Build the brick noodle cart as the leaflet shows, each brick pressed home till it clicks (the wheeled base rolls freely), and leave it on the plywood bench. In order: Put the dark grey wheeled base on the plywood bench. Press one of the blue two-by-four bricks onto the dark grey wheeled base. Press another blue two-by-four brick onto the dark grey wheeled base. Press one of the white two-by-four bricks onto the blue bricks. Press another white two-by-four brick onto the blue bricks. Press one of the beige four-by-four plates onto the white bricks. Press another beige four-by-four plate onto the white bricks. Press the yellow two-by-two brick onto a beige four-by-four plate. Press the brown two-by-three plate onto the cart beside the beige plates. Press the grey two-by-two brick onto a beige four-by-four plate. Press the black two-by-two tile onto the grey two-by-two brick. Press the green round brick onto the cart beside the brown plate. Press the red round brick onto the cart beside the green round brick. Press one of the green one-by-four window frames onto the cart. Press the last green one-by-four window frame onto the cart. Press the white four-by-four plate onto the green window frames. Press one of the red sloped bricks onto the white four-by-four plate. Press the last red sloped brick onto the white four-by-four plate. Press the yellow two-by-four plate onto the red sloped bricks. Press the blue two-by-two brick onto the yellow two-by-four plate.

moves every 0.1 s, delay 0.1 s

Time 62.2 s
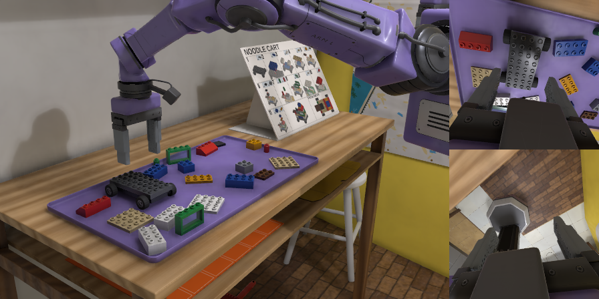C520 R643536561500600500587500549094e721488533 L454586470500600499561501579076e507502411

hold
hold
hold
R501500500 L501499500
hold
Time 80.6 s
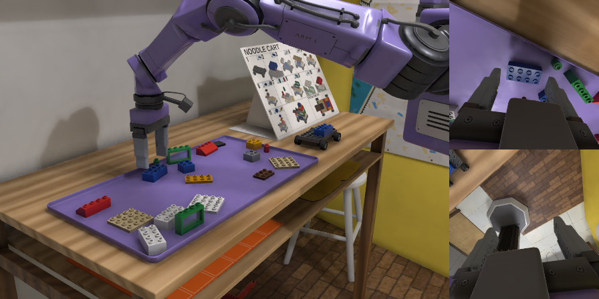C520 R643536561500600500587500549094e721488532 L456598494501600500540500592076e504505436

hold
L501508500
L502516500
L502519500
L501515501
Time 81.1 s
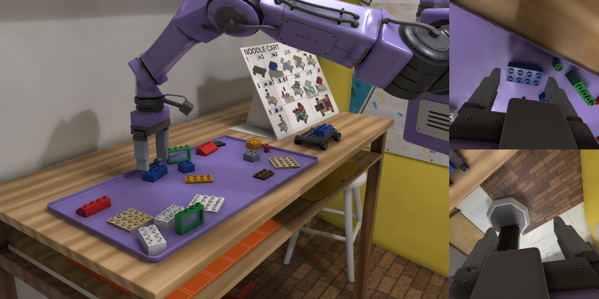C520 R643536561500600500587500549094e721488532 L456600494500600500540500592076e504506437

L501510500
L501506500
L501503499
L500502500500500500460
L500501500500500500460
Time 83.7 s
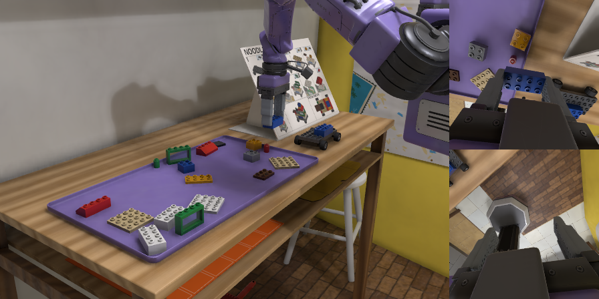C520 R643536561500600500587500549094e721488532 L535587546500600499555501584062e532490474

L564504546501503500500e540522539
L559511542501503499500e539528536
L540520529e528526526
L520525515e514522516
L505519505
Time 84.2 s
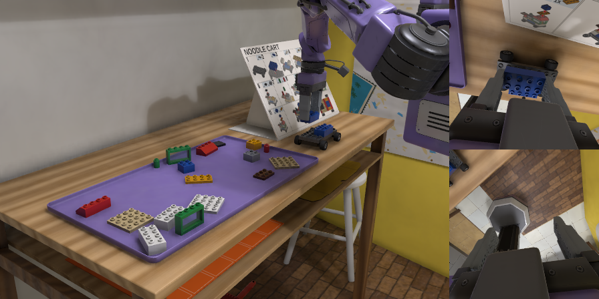C520 R643536561500600500587500549094e721488532 L563591565500600498559501581062e550500490

L499509501
L498502500
hold
hold
L500500499
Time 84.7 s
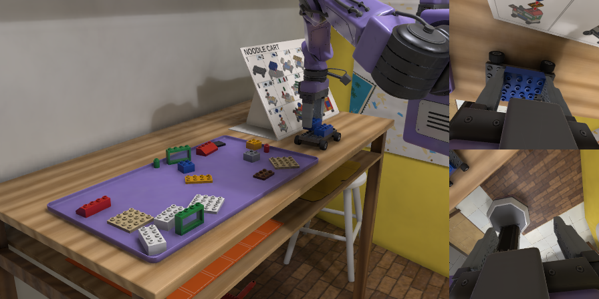C520 R643536561500600500587500549094e721488532 L565596566501600500559500581062e550503492

L500501496
L500502493500500501500
L500504494
L501505496
L501504499
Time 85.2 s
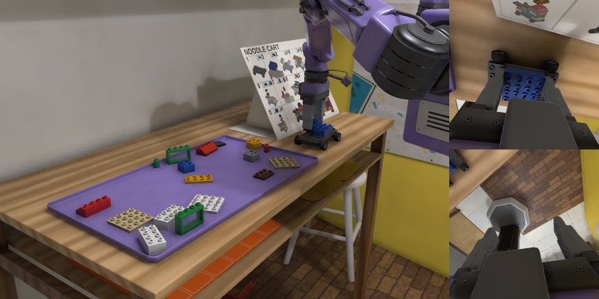C520 R643536561500600500587500549094e721488532 L565597565500600500559500581062e550502491

L501503500
L501502499
L502502498
hold
L500502499
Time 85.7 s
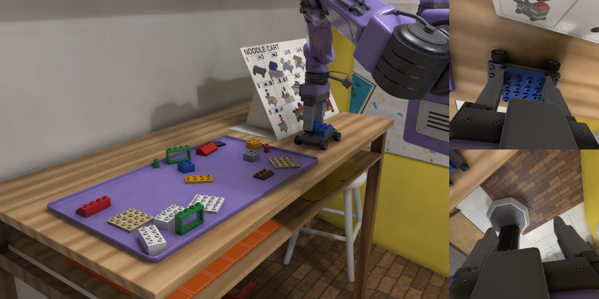C520 R643536561500600500587500549094e721488532 L565597564500600500559500581062e550502491

L499500501
L498501501
hold
hold
hold
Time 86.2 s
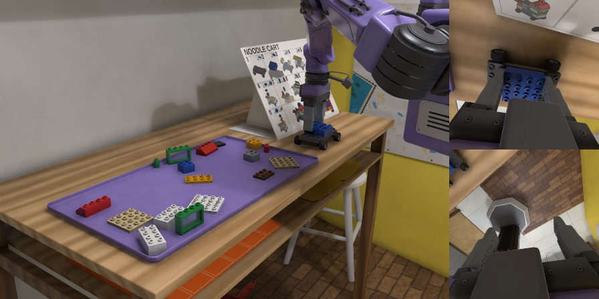C520 R643536561500600500587500549094e721488532 L565598564500600500559501581062e550502492

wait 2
L499503500
L499505500
L499510501499500500500
L499514501
L499515501
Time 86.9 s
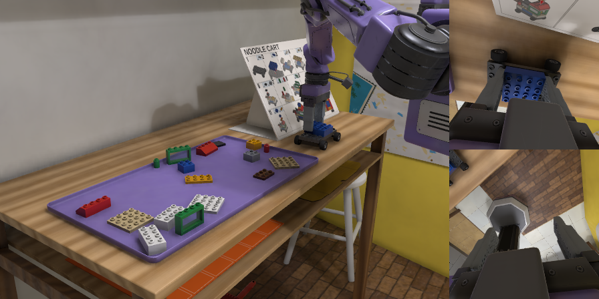C520 R643535561500600500587500549094e721488532 L565598564500600499559501581062e551503492

hold
hold
hold
L498505499
L498500499500500500500
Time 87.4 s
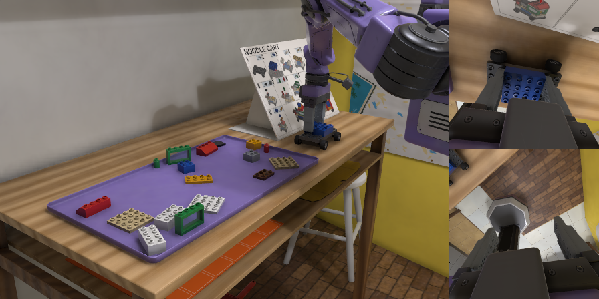C520 R643535561500600500587500549094e721488532 L565598565500600499559501581062e551504492

L499499500
L499499500500500500514
L500499499500500500512
hold
hold
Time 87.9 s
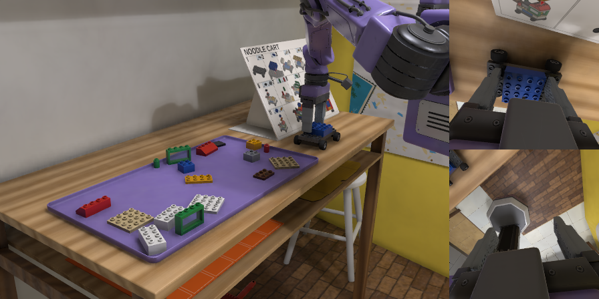C520 R643536561500600500587500549094e721488532 L565598564500600499559501581074e551503492

L500498500
L499487500
L497474495
L485469479
L473474460500499500500e473463467
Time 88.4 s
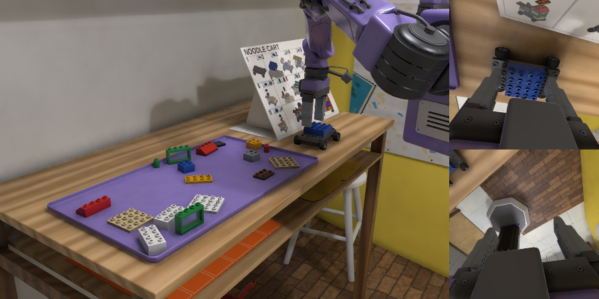C520 R643536561500600500587500549094e721488532 L564592563500600499559500581074e550500490

L461485447500498500500e466464459
L457494442500498500500e465471456
L456500440499498500500e468476455
L457502438499498500500e470480453
L457502437499498500500e471484451
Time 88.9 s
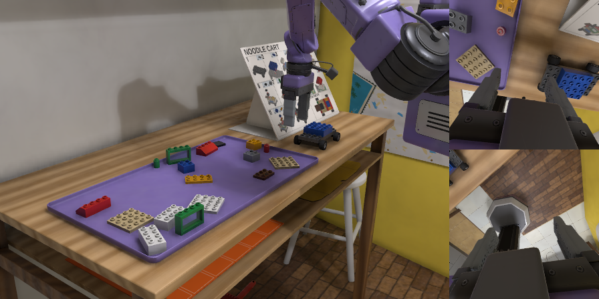C520 R643536561500600500587500549094e721488532 L546587539500600500557500582074e536485472

L456502437499498500500e473488449
L455502438499498500500e476491447
L455502439499497500500e479495446
L455502440e481498445
L455503440499498500500e484502444
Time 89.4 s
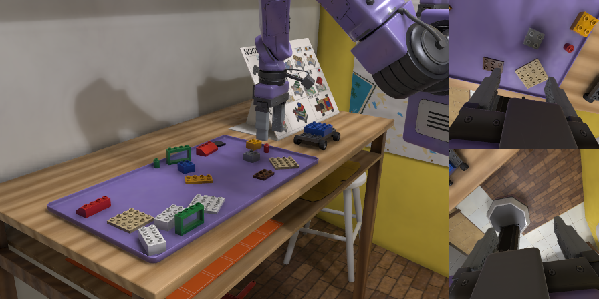C520 R643536561500600500587500549094e721488532 L525588511500600501554499584074e524479448

L455503439499498500500e488504443
L456503438499498500500e493506442
L457502437499498500500
L458504436498498500500e518485473
L457504437498498500500e530470502
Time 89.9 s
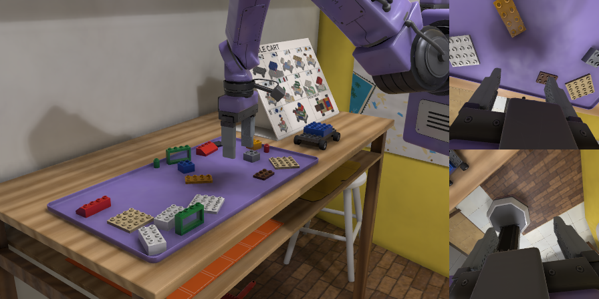C520 R643536561500600500587500549094e721488532 L505589483501600501552499586074e518481420

L454503438498497502500e530469516
L454500438499497502500e520481512
L454501437e510491505
L454501436500498501500e501499499
L457504440e494505496
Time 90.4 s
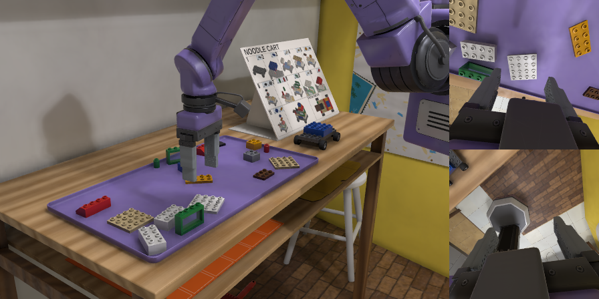C520 R643536561500600500587500549094e721488532 L484590455501600500549500587074e528471421

L469510455499498500500e489509499
L481515472e488510505
L491512488
L496506496
hold
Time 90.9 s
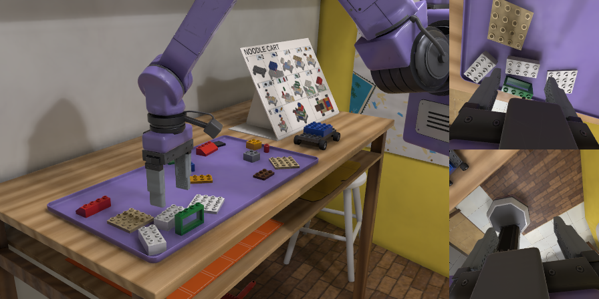C520 R643536561500600500587500549094e721488532 L473594439501600500547500588074e524475420

hold
hold
L501508499e497502506
L501515498e493505511
L501519497e491507514
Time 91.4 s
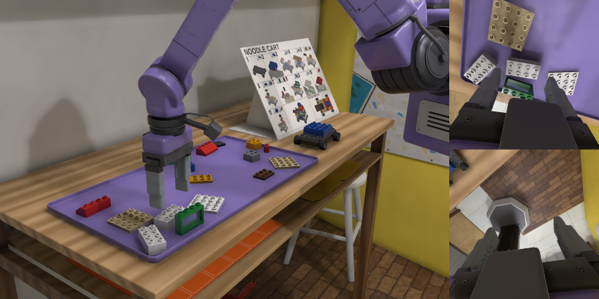C520 R643536561500600500587500549094e721488532 L473596439500600499547500588074e524475421

L500518498e491507513
L500517499e491508510
L500516499
L500512500
L500507500
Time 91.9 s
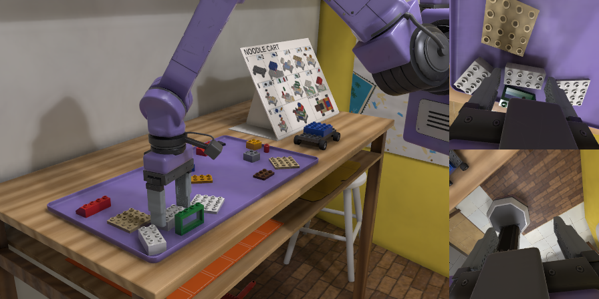C520 R643536561500600500587500549094e721488532 L473604438501600499547500588074e519479427

L500503500
L500501500500500501460
L500501500500500501460
L500500500500500500460
L500500500500500500490
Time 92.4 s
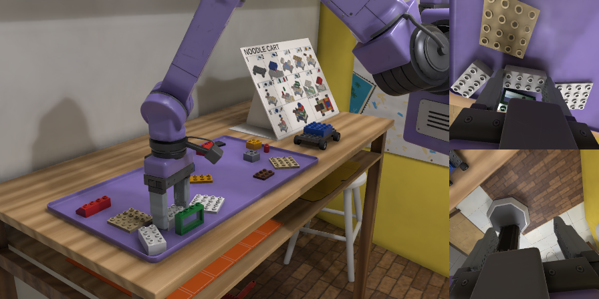C520 R643536561500600500587500549094e721488532 L473606438500600500547500588062e518480427

L500498500500500500490
L500487500500500500490
L501473502
L509459510500505500500e528474510
L518454521500510500500e537469525
L529464538500517500500e537473533
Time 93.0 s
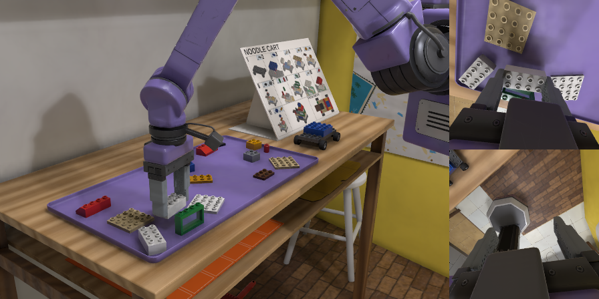C520 R643536561500600500587500549094e721488532 L473600439500600500547500588062e524475427

L536480551500522499500
L542493558500525499500
L544498559500526499500
L546499558500526499500
L546499558500526499500
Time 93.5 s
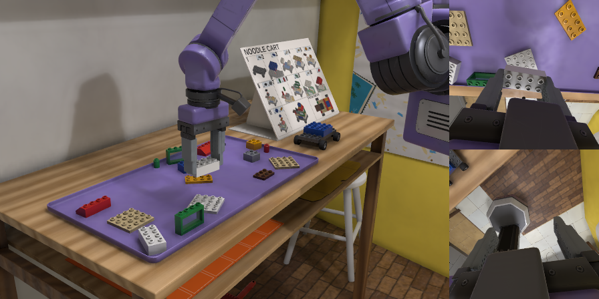C520 R643536561500600500587500549094e721488532 L490587461499600499574501567062e538466440

L546499558500526499500
L545499559501526499500
L545498559501526499500
L545498560501526499500
L545498560501526499500
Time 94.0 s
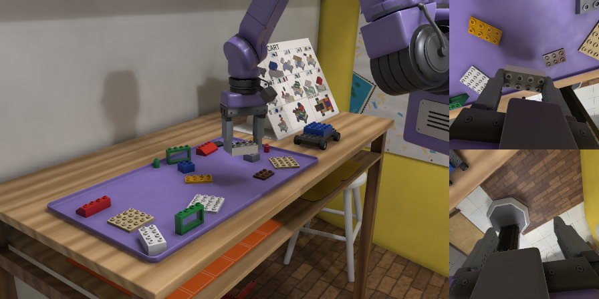C520 R643536561500600500587500549094e721488532 L511587488499600499595501531062e547464451

L545499560501526499500
L546500559501526499500
L548500559501526499500
L549499560501526500500
L548498560501526500500
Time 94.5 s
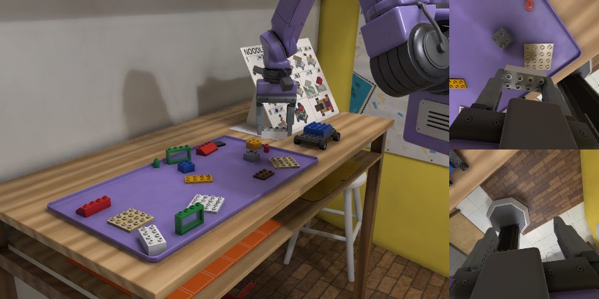C520 R643536561500600500587500549094e721488532 L532586515499600499600501491062e553468463

L546499560500526499500
L544500559500525499500
L542507556501524499500
L539515551501522499500
L527524535501515499500
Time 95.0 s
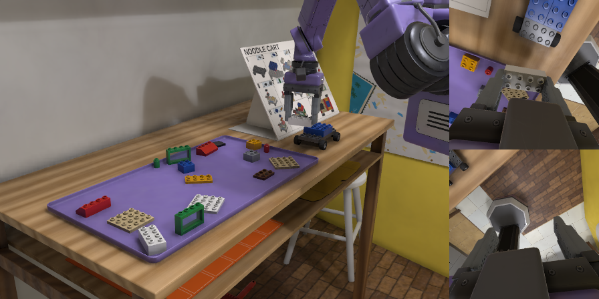C520 R643536561500600500587500549094e721488532 L554586541499600499588500452062e558477477

L514528518501507500500
L503521505
L500510500
hold
hold
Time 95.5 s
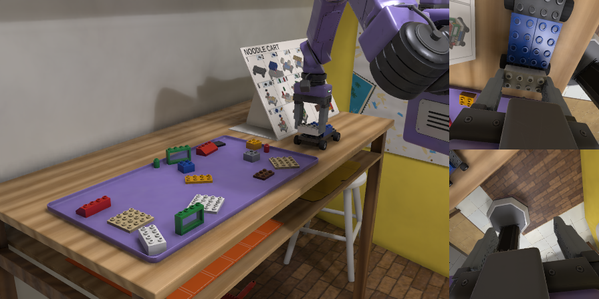C520 R643536561500600500587500549094e721488532 L560596550499600499581500441062e560486486

hold
L500501501
L501503502
L503504504500501499500
L504503505
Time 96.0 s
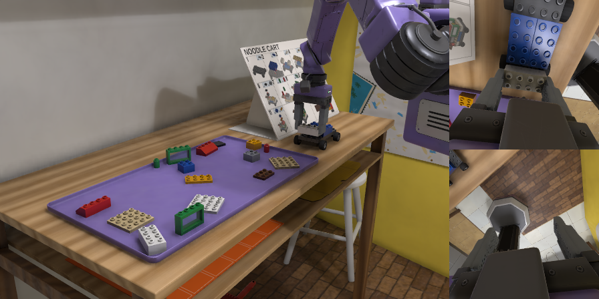C520 R643536561500600500587500549094e721488532 L561596550499600500581500441062e560487486

L503502505
L502503502
L501504501
L500503500
L500502500
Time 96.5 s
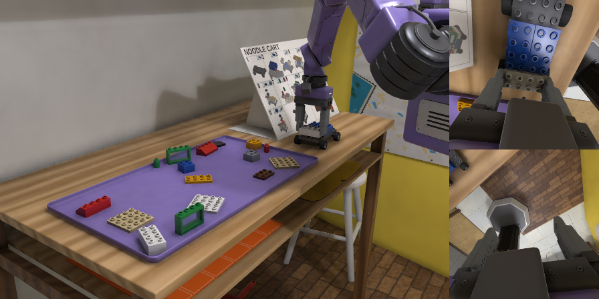C520 R643536561500600500587500549094e721488532 L562598552500600500580500440062e560489487

L501502499
hold
L501501499500500500500
L500501500
L499501500
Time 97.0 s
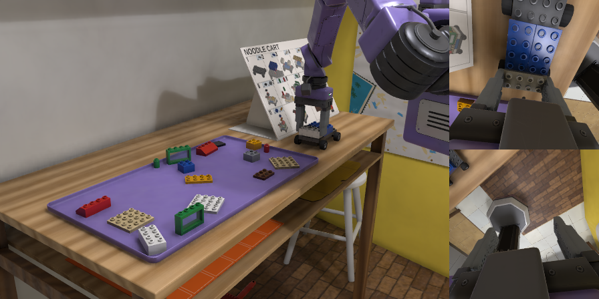C520 R643536561500600500587500549094e721488532 L562598552500600500580500440062e560489487

L498501501
hold
hold
hold
L500503500
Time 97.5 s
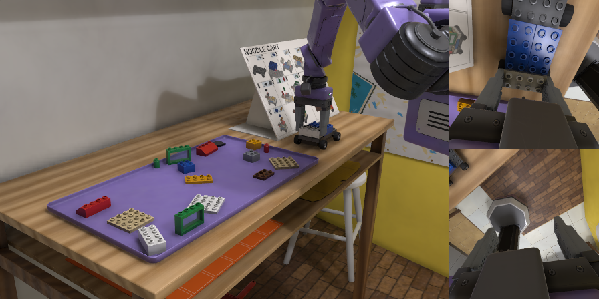C520 R643536561500600500587500549094e721488532 L562598552500600500580500440062e560489487

L500505500
L500510499
L500515499499500500500
L500515499
hold
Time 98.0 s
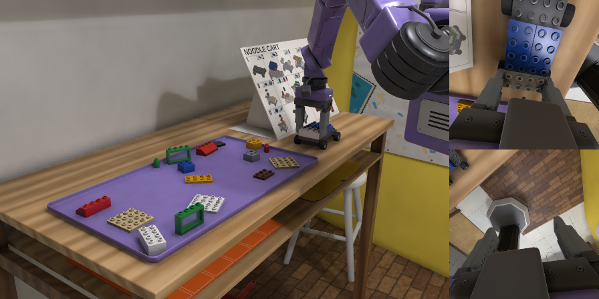C520 R643535561500600500587500549094e721488532 L562599552500600500580501440062e560489488

hold
L500506498
L500501498
L500500499
L500500500500500499515
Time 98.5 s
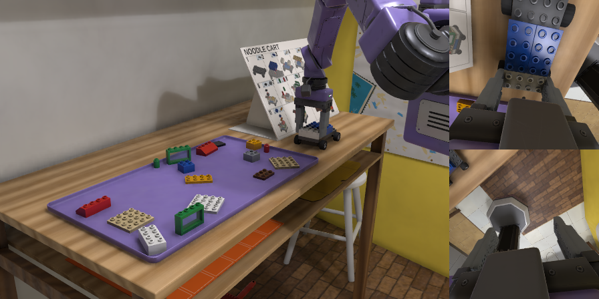C520 R643536561500600500587500549094e721488532 L562599552499600500580500440062e561489488

L500500499500500500512
hold
L500500500500500500500
L500498500
L499486499
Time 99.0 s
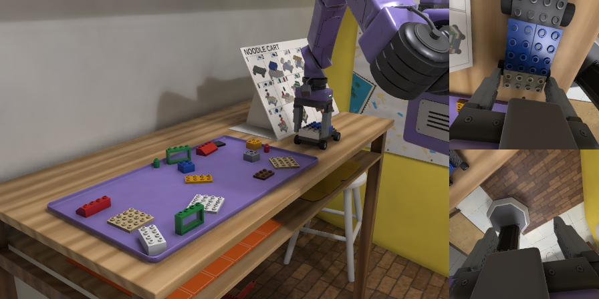C520 R643536561500600500587500549094e721488532 L562599552500600500580500440074e561489488

L496474495
L484470476500502500500
L471475456500505500500
L461486441500506500500
L456495436499507500500
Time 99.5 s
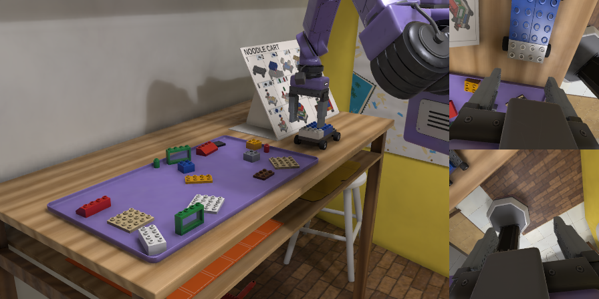C520 R643536561500600500587500549094e721488532 L555588542500600501578501437074e557480479

L455500435499507500500
L455500436499507500505
L456500436499507500500
L456500435499507500497
L455501434499507500500
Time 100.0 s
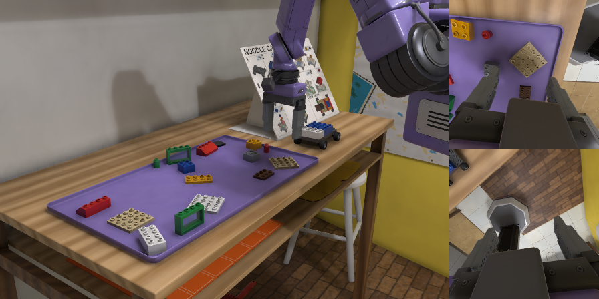C520 R643536561500600500587500549094e721488532 L534588513500600501571501429079e544470459

L454502434499507500500
L455503434499507501500
L457503435499506501500
L457502435499506501500
L457502434499507500500e497500461
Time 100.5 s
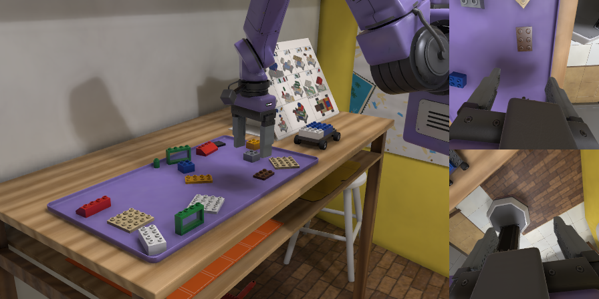C520 R643536561500600500587500549094e721488532 L513588483500600501563501422076e533468436

L456503433499507500500e507495482
L455503433499507501500e511493498
L454502433499506502500e506497501
L454501433498507501500e498502496
L454501432498507501500e492506492
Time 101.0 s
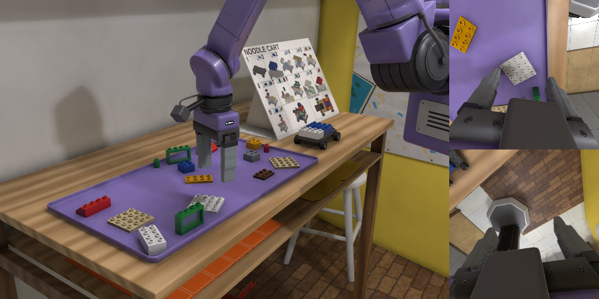C520 R643536561500600500587500549094e721488532 L493590453500600501554501416076e534467425

L454502432499507501500e487510489
L455503434499507501500e484513486
L457504438499506501500e481516486
L467509453499505501500e481517492
L478514469e483515500
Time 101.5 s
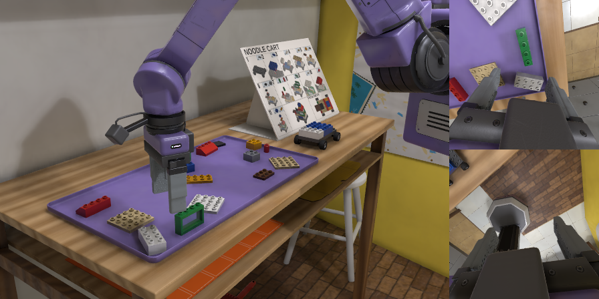C520 R643536561500600500587500549094e721488532 L473591424500600501545501410076e528472418

L489512485
hold
hold
hold
hold
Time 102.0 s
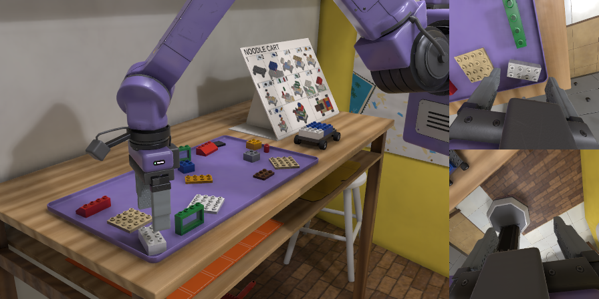C520 R643536561500600500587500549094e721488532 L469595418500600500543500410076e523476418

L498507499500501500500e495504505
L497515498e490509508
L498522498
L498523500
L499517500
